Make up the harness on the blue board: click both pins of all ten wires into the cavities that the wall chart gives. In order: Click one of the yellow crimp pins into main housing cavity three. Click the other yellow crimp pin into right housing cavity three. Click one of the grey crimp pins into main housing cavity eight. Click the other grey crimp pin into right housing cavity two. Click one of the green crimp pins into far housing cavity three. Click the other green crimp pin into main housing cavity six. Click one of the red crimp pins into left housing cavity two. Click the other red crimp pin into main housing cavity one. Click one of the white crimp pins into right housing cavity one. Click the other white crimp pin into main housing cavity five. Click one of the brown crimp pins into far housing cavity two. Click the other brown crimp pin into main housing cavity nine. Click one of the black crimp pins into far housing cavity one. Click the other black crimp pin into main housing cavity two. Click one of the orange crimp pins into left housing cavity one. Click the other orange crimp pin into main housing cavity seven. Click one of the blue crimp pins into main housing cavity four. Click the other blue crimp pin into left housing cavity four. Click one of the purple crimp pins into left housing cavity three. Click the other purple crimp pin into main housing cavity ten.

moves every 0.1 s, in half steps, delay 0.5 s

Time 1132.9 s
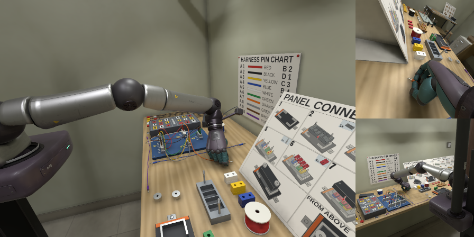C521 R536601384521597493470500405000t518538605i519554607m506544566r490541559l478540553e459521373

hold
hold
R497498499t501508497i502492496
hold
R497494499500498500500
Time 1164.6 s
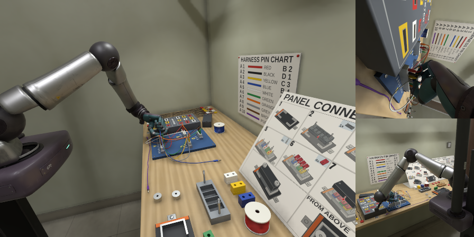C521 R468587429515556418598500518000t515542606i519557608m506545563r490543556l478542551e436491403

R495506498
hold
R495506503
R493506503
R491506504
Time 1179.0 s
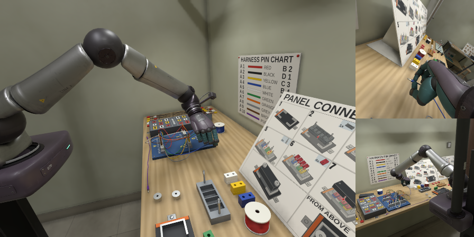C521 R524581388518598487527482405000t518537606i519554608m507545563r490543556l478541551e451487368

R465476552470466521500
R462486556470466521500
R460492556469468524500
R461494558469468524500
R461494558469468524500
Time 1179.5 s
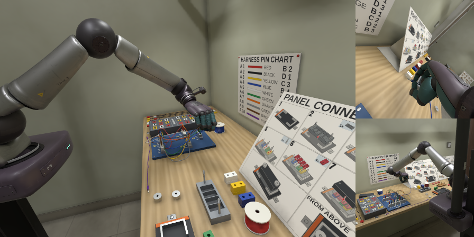C521 R521569392512594469553467422000t518537606i519554608m507545563r490543556l478541551e446481373

R459494559472468524500
R459494559472468524500e489510536
R458494562473468526500
R458496562473468526500
R458496562473468528500
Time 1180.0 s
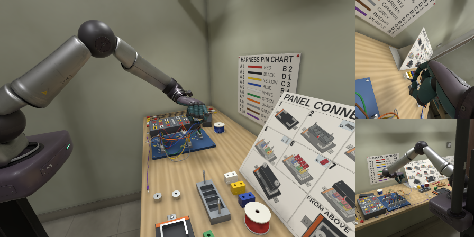C521 R513565403508587451575463445000t518537606i521553608m507545563r490543556l478541551e443481381

R458498562475468527500
R458500562475468527500
R459512559477466526500
R463524553477466526500e494522529
R470542543477464526500e502528523
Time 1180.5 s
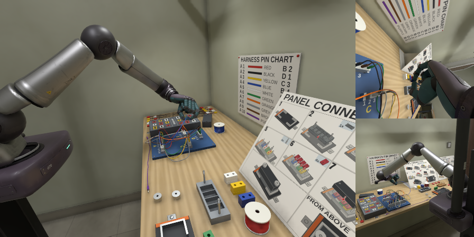C521 R505564415506576436591469471000t518537606i521553608m507545563r490543556l478541551e440482389

R477558531479466526500
R485572520483472521500
R490578511489480514500
R494568505
R495550503
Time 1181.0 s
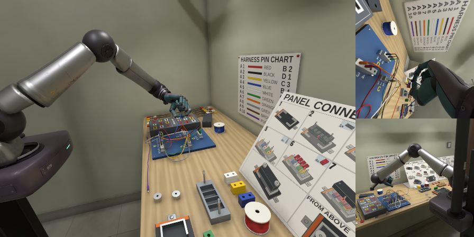C521 R497565427509565424599485499000t518537606i521553608m507545563r490543556l478541551e437484396

R496528502
R497512499
hold
hold
hold
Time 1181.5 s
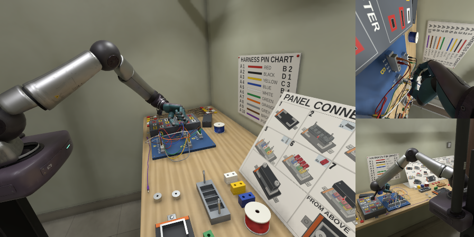C521 R494579432515557419598500518000t518537606i521553608m507545563r490543556l478541551e438492400

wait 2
R504504505
R510510513
R520512515
R525506510
R529500506
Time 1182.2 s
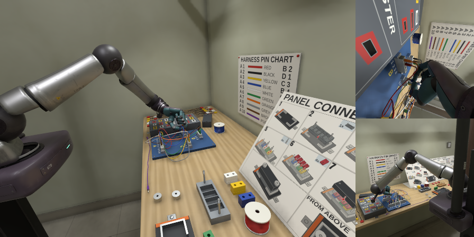C521 R494583432515557419598500518000t518537606i521553608m507545563r490543556l478541551e439494402

R528498502
R519500493e510512493
R506502484
R497506484
R495510489
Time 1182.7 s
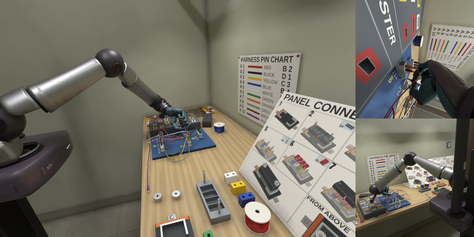C521 R497584435515557419598500518000t518537606i521553608m507545563r490543556l478541551e439497403

R495508498
R493506503
R492502506
R492502506
hold
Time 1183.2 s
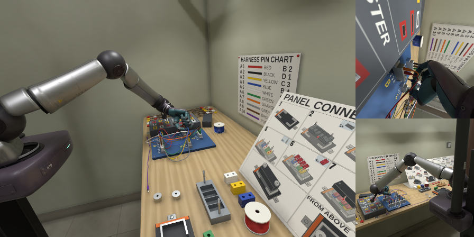C521 R500585433515557420598500518000t518537606i521553608m507545563r490543556l478541551e440499402

Rt501510495i500490494
Rt501512494i500489493
Rt502514493i501487492
Rt502516491i503485490
Rt503517489i504483488
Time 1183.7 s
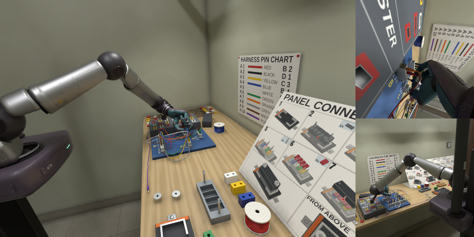C521 R499586434515557419598499518000t518537606i521553608m507545563r490543556l478541551e440500403

R497500504t503518489i504482487
R496498511
R495498513
R493498514
R494500512
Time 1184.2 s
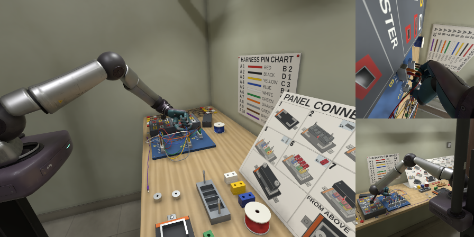C521 R499586435515557420598499518000t517538606i519554608m507545563r490543556l478541551e440500403

R494502510
R492502506
R490504502
hold
R496506500
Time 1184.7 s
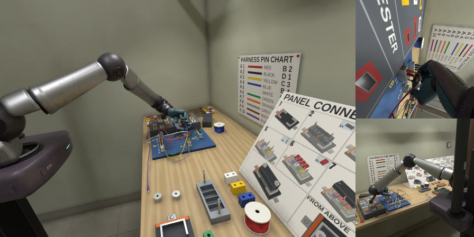C521 R499586436515557419598500518000t516538606i519554609m507545563r490543556l478541551e439501404

Rt504518488i504481485
R497506504
R495508504
R494508505
R492504502
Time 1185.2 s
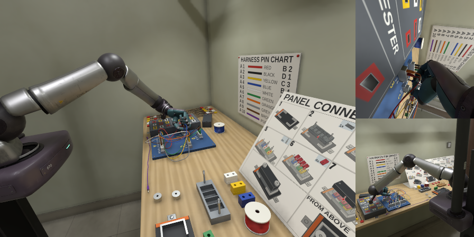C521 R499586436515557419598499518000t516539606i519554609m507545563r490543556l478541551e439501405

R491504500
hold
R493506499
hold
hold
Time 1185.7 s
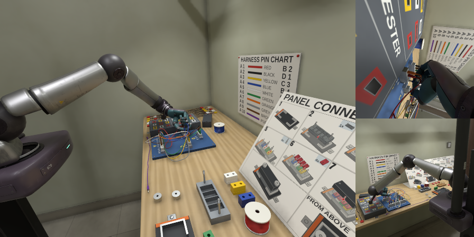C521 R499587437515557419598499518000t515539606i519554609m507545563r490543556l478541551e439501405

hold
hold
R492504502
R492502502
R490502502
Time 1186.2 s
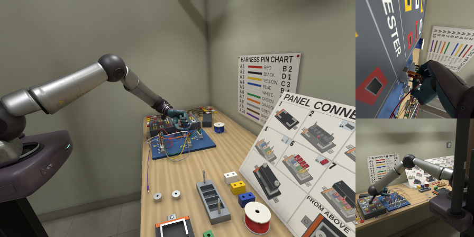C521 R499587437515557420598499518000t515539606i519554609m507545563r490543556l478541551e439501405

R490502502
hold
R491504500
R492504497
R494506496
R493506499
hold
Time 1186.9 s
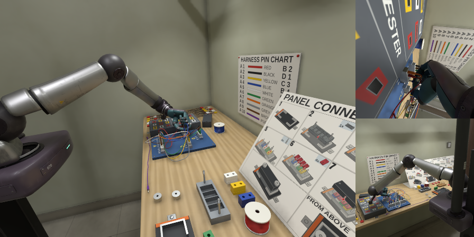C521 R498587437515557419598499518000t515539606i519555610m507545563r490543556l478541551e439501405

R492508502
R490508502
R489508501
R491508500
hold
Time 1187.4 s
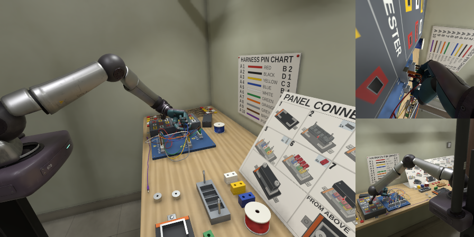C521 R498587437515557419598499518000t515539606i519555610m507545563r490543556l478541551e439501405

hold
hold
hold
R492504497
R489502496
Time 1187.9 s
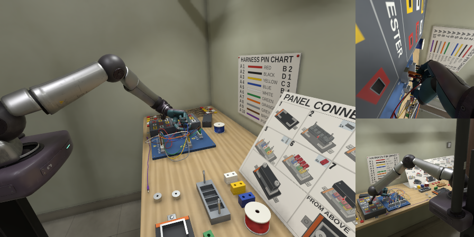C521 R498587437515557419598499518000t515539606i519555610m507545563r490543556l478541551e439502406

hold
R488502494
R489504496
R490504498
hold
R492506497
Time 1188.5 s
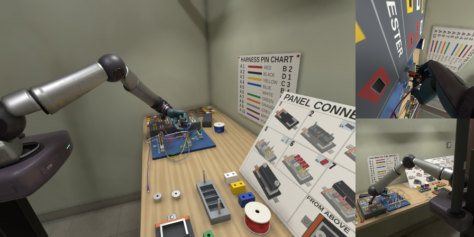C521 R498587437515557420598499518000t516539606i519555610m507545563r490543556l478541551e439501405

hold
hold
R493508499
hold
hold
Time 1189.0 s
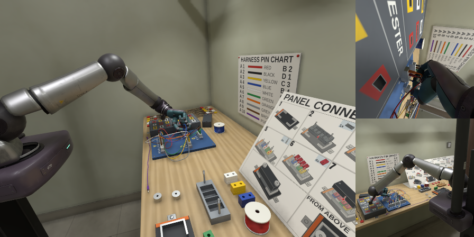C521 R498587437515557420598499518000t516539606i519556610m507545563r490543556l478541551e439501405

hold
hold
hold
hold
hold
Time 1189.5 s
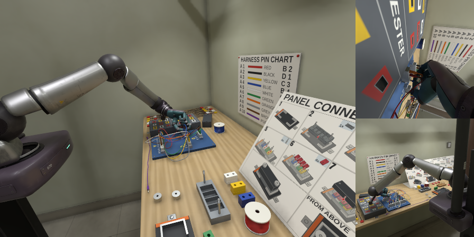C521 R498588437515557420598499518000t516539606i519556610m507545563r490543556l478541551e439501406

hold
R495500498
R498496496t503513491i503484488m500499502r500499501l500500501
R500488496504500503500t502503497i501495494m500498507r500498504l501498503
R503480492505500502500t501495500i499504497m499499507r500499506l501497506
R505472491508500503500t501494501i499506499m499500507r500499505l501498507
R506472490508500503500t500494501i499506500m500500502e509478476
R506482493m500500502r500500502
R504490494504500500500t500499500i500501500m500500502r500500502
Rr500500502
Rt500505500i501495501m500500502r500499503
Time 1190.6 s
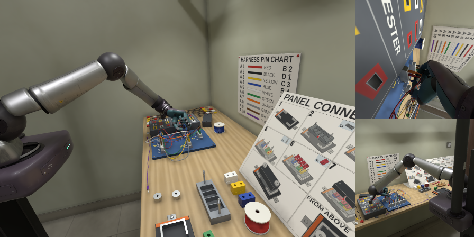C521 R498586437515559421598500518000t518537606i519557607m506543569r490541561l479539556e439500405

Ri500495500r500499502
R499500498i500495500m500500501
Ri501494500
Ri501495500
Rt500501499i501495499
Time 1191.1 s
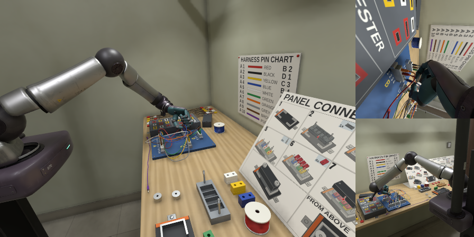C521 R499583436514562423598500518005t518533607i518562608m506543573r490541564l479539559e440497401

Rt500502500i500495499
Rt500504500i500495499
hold
Rt500505499i500499499
Rt501506496i502494495m500500499r500500499
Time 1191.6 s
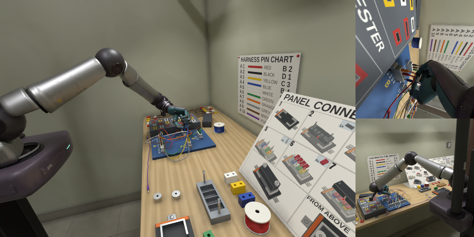C521 R499584436514562423598500518000t518537607i519553608m506543574r490540566l479539559e440497401

Rt501509494i502490493m500500497r500500497l500500497
Rl501500497
Rt500505497i499494496m500500497r500500497
R497502499t500504498i500495497m500500497r500500497l501501498
R497506499r500501498
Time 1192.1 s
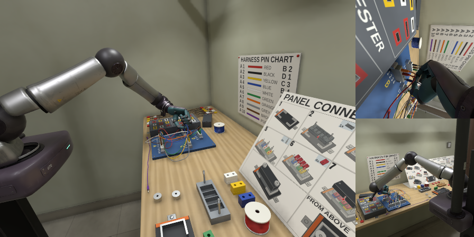C521 R499584436514562423598500518000t517539607i519552609m506543574r490540566l479539559e440497401

R496512497i501495497l500501499
R494520496
R492524497
R490526498m500500501r500500501l500500501
R489528496
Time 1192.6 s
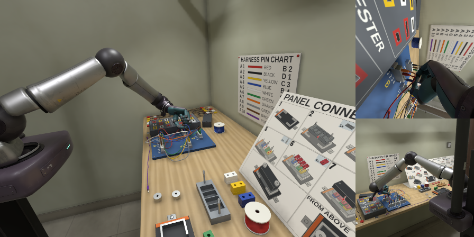C521 R499584436514562423598500518000t518539606i519551608m506544569r490540562l479539556e440497401

R491520495
R490520494
R492518497t502505498i501492496
R493516499
R495514498t504506498i502490495m500500499r500500499l500500499
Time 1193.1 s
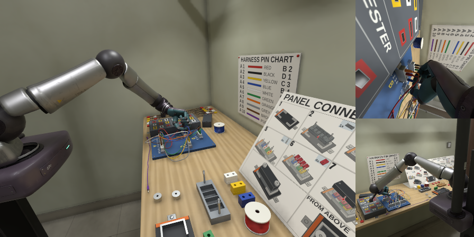C521 R499586436515562423598499518000t517540606i519551608m506543569r490541562l479540556e440498402

R497514499
R499514498t504507497i502489494
R500514496
Rt504509496i502488493m500500499r500501499
R498514496
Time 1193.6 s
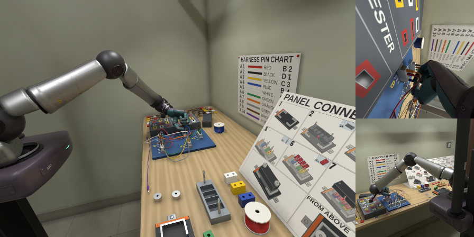C521 R498587436515562423598499518000t514540605i519553608m506544570r490541562l479540556e440499402

Rt505510496i502488492m500500498r500501498l501500499
hold
Rt505511495i502487491
hold
R496508497t505512495i503486491m500501499r500500499l500501499
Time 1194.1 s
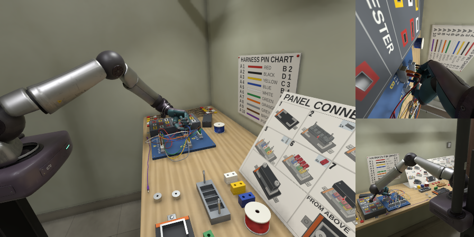C521 R499587436515562423598499518000t514540604i520552608m506544568r490541561l478540555e440499402

R496498497
R496492495t505511495i502487491
R496492495t504503499i501496496m500499503r500500502l500500502
Rt503494502i499506499m500500504r500497504l500500503
Rt503491502i499510499m500500506r500499507l500498505
Rt503491502i499510500m500500503
R499498498i499506500m500500502l501499503
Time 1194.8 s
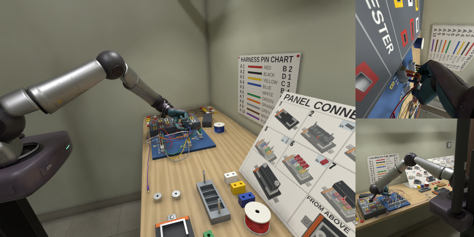C521 R499587436514562423598499518000t514541604i519552608m507544566r490542559l479541553e440499402

Rt500498500i499501500m500500503
Ri500499500
R498498501t499501500l500500501
R498494505t500501500
R495488513
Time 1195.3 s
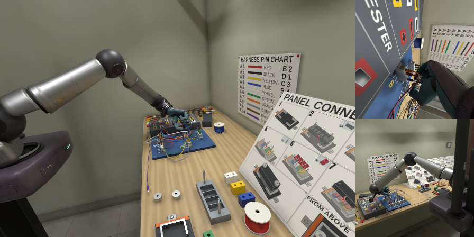C521 R499586436514562423598500518003t517534606i518560607m507544571r490540565l478539558e440498402

R494480520
R492458526e493494508
R492426530e488478503
R491416518496494506500
R487428495489488519500
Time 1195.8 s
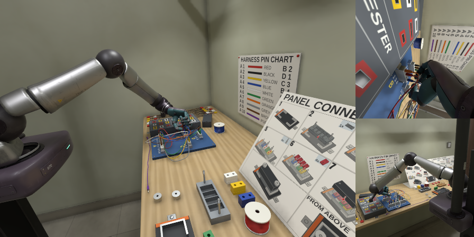C521 R499585437514562423598500518005t517532606i518561608m507544574r490541566l479539560e440498402

R484450470482480528500
R481466456479476534500
R479476450478474537500
R478482449478474537500
R476488449480474536500e512468450
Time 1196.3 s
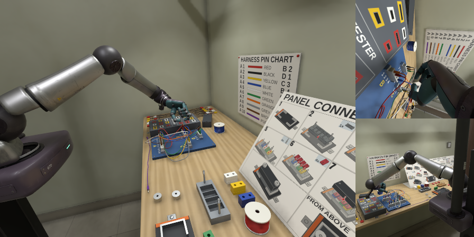C521 R497574442514561422598502520005t518532606i518561608m507544574r490541566l479539560e438495403

R477492447480474536500
R477496447480472538500
R478500449480472538500
R478502449482472537500
R478504449482470537500
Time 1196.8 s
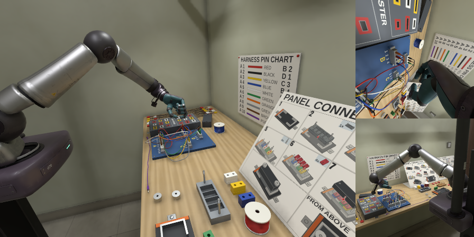C521 R494568434514553417591526532005t518533606i518561608m507544574r490541566l479539560e438484395

R477504447484470536500
R477504447485470538500
R476504449485470538500e511488448
R477502451487470537500
R476504449487470537500
